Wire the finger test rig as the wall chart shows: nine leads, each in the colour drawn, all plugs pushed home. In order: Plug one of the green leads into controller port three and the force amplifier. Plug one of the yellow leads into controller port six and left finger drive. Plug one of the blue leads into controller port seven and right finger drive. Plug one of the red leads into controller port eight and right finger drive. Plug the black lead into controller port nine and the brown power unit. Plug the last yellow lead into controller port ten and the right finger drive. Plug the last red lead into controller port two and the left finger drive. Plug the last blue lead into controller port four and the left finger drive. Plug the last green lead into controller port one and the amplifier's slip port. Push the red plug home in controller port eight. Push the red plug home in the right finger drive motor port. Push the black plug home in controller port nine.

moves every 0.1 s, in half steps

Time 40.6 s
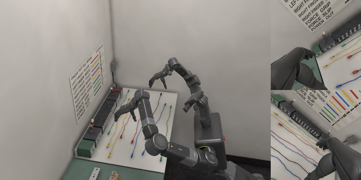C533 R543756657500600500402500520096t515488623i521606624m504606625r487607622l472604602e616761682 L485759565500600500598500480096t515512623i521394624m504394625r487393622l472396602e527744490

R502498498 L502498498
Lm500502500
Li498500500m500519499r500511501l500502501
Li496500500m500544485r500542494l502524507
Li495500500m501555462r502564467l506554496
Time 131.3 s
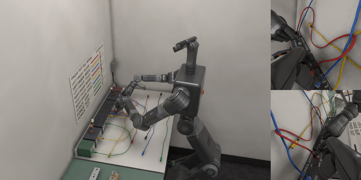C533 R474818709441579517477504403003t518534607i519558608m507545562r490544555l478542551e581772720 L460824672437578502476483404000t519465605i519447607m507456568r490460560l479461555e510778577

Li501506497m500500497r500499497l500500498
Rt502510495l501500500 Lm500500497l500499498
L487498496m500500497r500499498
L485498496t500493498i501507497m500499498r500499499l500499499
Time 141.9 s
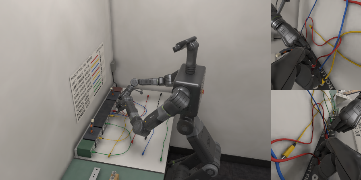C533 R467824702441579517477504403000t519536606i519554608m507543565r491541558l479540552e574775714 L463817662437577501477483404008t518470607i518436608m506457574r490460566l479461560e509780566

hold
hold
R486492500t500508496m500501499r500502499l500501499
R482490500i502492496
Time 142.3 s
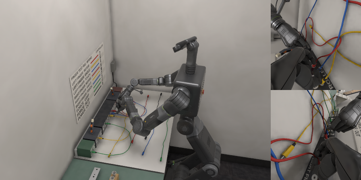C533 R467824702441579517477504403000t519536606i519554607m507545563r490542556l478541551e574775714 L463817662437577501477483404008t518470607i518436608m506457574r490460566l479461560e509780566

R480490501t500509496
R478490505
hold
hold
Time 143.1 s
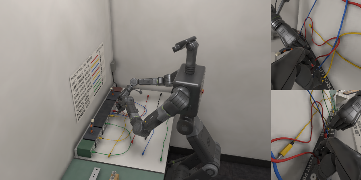C533 R466823702441579517477504403000t520536606i520555607m507544566r490542558l478541552e573775714 L464818660437577499481483403008t518470607i518436608m506457574r490460566l479461560e510781564

R524470497500502500500t498493502i498510500m500499508r500498508l501498507 L541500456507470507500
R540456499500508500500t499494501i498507501m500500506r500499505 L546500450507466511500
R562456508500518500500t499498500m500500502r500499503 L546500450508466513500
R577464520500528500500t500500499m500501502r500500501l500500501 L544502450508466513500
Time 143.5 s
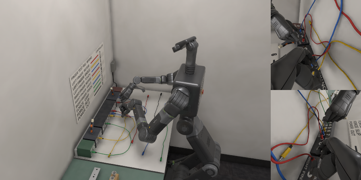C533 R473817703442578521471504404009t517530607i518564608m506543573r490540565l479539559e582774719 L472818650433573489503488401008t518470607i518436608m506457574r490460566l479461560e521790557

R582482530500536502500 L542502452510466515500
R581496532500540502500m500500501 L544502452510468515500
R579506534500542502500 L544502450512468515500
R577506534500542502500 L542502448512466513500
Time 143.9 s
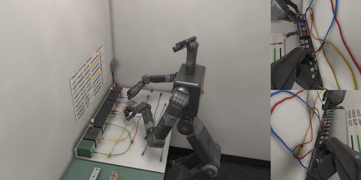C533 R490815711448578536447503415009t517530606i518564608m506544574r490540566l479539560e602773724 L481818641430568479526497404008t518470607i518436608m506457574r490460566l479461560e534796552

R577506534500542502500 L542504450511466511500
R577504536500542502500 L542502450509466507500
R577506536500542502500 L542502450509468505500
R575506537500542502500 L540502451508468503500
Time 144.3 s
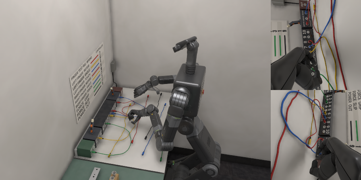C533 R506816719459577549425502434009t517530606i518564608m506543574r490540566l479539560e618773721 L489819631433567468548505412008t518470607i518436608m506457574r490460566l479461560e547800549

R575508537500542500500 L540502451508466499500e550508494
R575508537502542500500 L538502451506466497500
R575508537502542500500 L536500453505466493500
R576508539500544500500 L538502451503466492500
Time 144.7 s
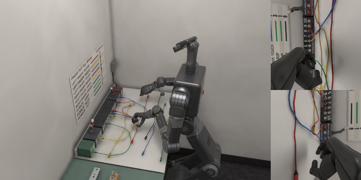C533 R522818727473577559410501457009t517530606i518564608m506543574r490540566l479539560e632776713 L498820620443570457566509426008t518470607i518436608m506457574r490460566l479461560e557801547

R574508539500544502500 L536500451503466492500
R574508539500542502500 L536502451501468490500
R576510539502542500500 L536502451501468490500
R576508541502542500500 L536502451501466490500e526500501
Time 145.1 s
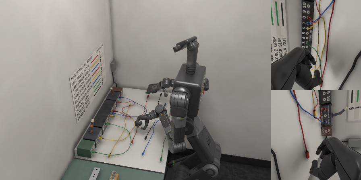C533 R538819735490576564401499485009t517530606i518564608m506543574r490540566l479539560e642780700 L507820610458574447582505443008t518470607i518436608m506457574r490460566l479461560e567802548

R574510539500542500500 L536502451501466492500e512498496
R574508539500542500500 L534502451501466494500e495498491
R569508537500542500500 L532502454501468496500e488498487
R565506534500538500500 L529502458500472498500e486500488
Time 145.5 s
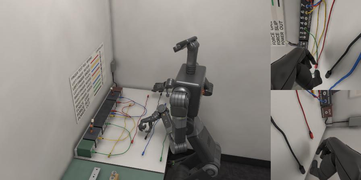C533 R553821743508577564401499514009t517530606i518564608m506543574r490540566l479539560e647783688 L515821601474576441593502463008t518470607i518436608m506457574r490460566l479461560e567801546

R547506524500528500500 L520500471500480498500e495500493
R526502515502516500500 L510500483500488500500
R509500507 L503500494
hold
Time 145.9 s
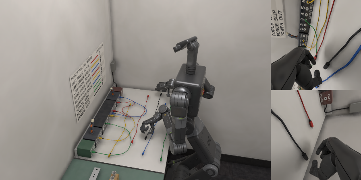C533 R561821747516576563404498527009t517530606i518564608m506543574r490540566l479539560e648785683 L518821596480576439596502472008t518470607i518436608m506457574r490460566l479461560e567801544

hold
hold
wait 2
R494500499 L494500501
L494502501
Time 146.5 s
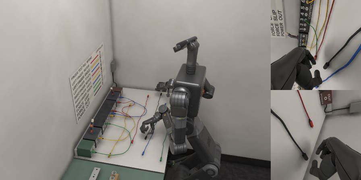C533 R560822747516576563404498527009t517530606i518564608m506543574r490540566l479539560e648785683 L518821597481576438596502472008t518470607i518436608m506457574r490460566l479461560e567801545

hold
hold
hold
R499510496500502500500 L498512498500504500500
R499524494 L498526500500506500500
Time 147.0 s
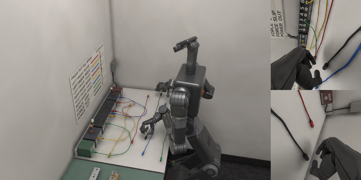C533 R561823747517576562404498528009t517530606i518564608m506543574r490540566l479539560e648785682 L518823597479576439596502471008t518470607i518436608m506457574r490460566l479461560e567801544

R499540494 L498542500500508498500
R499546494500502500500 L496546501500508498500
R501538496 L498538498500506500500
R500522498 L498522498
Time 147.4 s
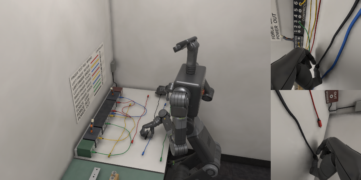C533 R561831746517576562404498529009t517530606i518564608m506543574r490540566l479539560e646788678 L518831597477576439594502467008t518470607i518436608m506457574r490460566l479461560e567801541

R498508500 L498508500
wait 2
Ri500499500
hold
Rt501505501i501495500 Lt501495500i501505500
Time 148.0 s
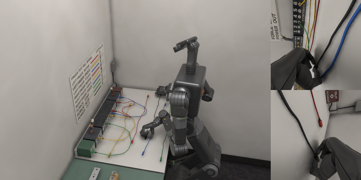C533 R561831746517576562404498529008t517530606i518564608m506543574r490540566l479539560e646788678 L518831597477576439594502467008t517470607i518436608m506457574r490460566l479461560e567801541

Rt500505500 L498502498
Ri500495500 Lt500496500i500505500
Rt500501500i500495500 L498502498t500501500i500503500
Rt501504497i501493496m500500499r500500499l500500499 Lt501495497i501507496m500500498r500500499l500500499
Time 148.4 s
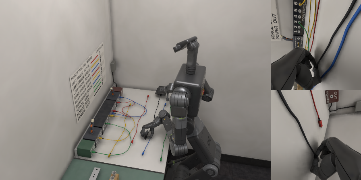C533 R561831746517576562404498529003t517534607i518559608m506543574r490540566l479539560e646788678 L517831597477576440594502467003t517467607i518440608m506457574r490460566l479461560e567801541

R500502498t502512493i503487492m500500497r500500497l501500497 Lt502487492i503514491m500500497r500500497l500500497
Rt503519488i504482487 Lt503481488i504518487m500500497
Rm500500497r500500497l501501497 Lt502483490i503516489m500500497r500500497l501500497
Rt502520488i502480487m500500497r500500497l501500497 Lt502482489i503518488m500500497r500500497l501499498
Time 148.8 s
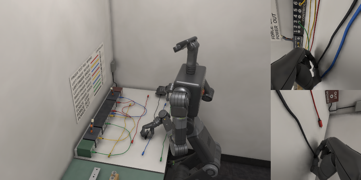C533 R561831746517576562404498529002t518534606i519559607m506543571r490540562l479540556e646788678 L517831597477576440594502467001t518466606i519441607m506457570r490460563l479461556e567801541

Rm500500497l500500498 Li503518488m500500497l501499498
Rm500500497r500500497l500500498 Lm500500497r500500497l500500498
Rm500500497l500500498 Lm500500497l500500498
R500500500m500500497r500501497l500501498 L498500500m500500497r500499497l500500498
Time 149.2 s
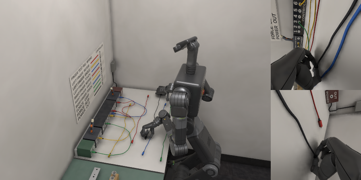C533 R561831746517576562404498529002t518535606i519559608m506544567r490540559l479539553e646788678 L517831597477576440594502467001t518466606i519441607m506457567r490460559l479460554e567801541

R500496500 L498498500
R498484498m500500497l500501499 L498488498m500500497r500499498l500499498
R496466499t503518489i503482488m500501498r499501498l500501499 L498476498t502486492i503515491r500499498
R490450497500494498500t502514492i502485491m500501498l500501498 L496464502500502500500t501490495i501511494m500499497r500499498l500499498
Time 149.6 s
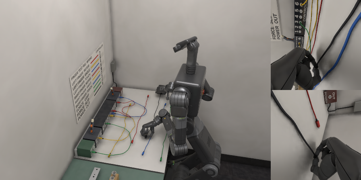C533 R561827746517576562404498528002t518534606i519559608m506544563r490541557l478541552e646787679 L518828597477576439594502467002t518466606i518441608m506457563r490459557l479459552e567801541

R479444497501488496500t501510495i501490494m500501498 L491456511500506498500t501493496i502508495e483502510
R465450496501480492500t501509495r500501499l500501499 L483456524498512498500m500498499r499499499l500499499
R451460496498474488500r500502499 L475458538498520500500m500499500r499498499
R445474495496470484500 L468468550498526500500
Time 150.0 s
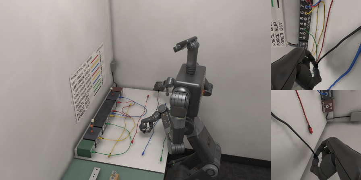C533 R553818745512576564401504514003t518534606i518558608m506545562r490543555l478542550e646783690 L514820603471576441590502457003t518466606i519441607m506455562r490457555l478458550e563801545

R443488493493470481500 L467480555498528502500
R445496493493468479500 L465490555497530504500
R445498495491468477500t500510495m500500501 L467496555497530506500
R445498495489468475500t501513493i503488492r500500501 L465500555497530508500
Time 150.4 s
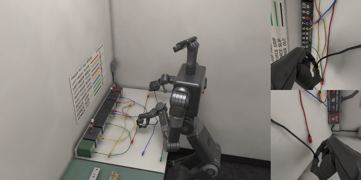C533 R543818744510577563402520492003t518534606i518558608m506545562r490543555l478542550e638778706 L507818614457573447580503440003t518466606i519441607m506455562r490457555l478458550e556801549

R443496495487468475500t501515492i503486491e436476569 L465500555499530508500
R443498495487468477500t501516490i502484489 L464500553499530508500t500491495i501510494
R443498495487468479500t502518490i500482488 L466502553497530508500t501489494i502512493e457494512
R445496497488470481500t504520488i503480486 L465502555495530507500t501487493i503514492e455492514
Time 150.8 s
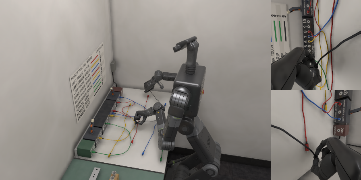C533 R532818743509580559411533469002t517535606i519559608m506545563r490543556l478542550e625774718 L500818626443568455565506425003t518466606i519441607m506455562r490457555l478458550e549800552

R445496497486470484500 L463500555495528505500t501489494i503512493e458490517
R445496497486470488500 L465500555494528503500t501487493i503514492e460490519
R445498495489468493500 L465500555494530501500t501485491i502515490
R447498493490468499500 L465498555492530499500t502483490i501517488
